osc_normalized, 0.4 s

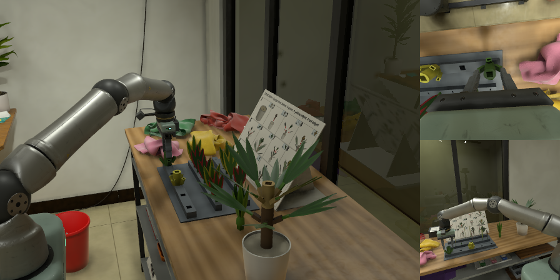R 497 545 80, 0 0 -100, 1 100 0, 47. Base. Camera 230 -918 703, 26 89 -37, 96 -29 -2

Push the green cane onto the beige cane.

[0.001, -0.001, -0.034, 0.000, 0.000, 0.000, 0.15, 0.000, 0.000, 0.000]
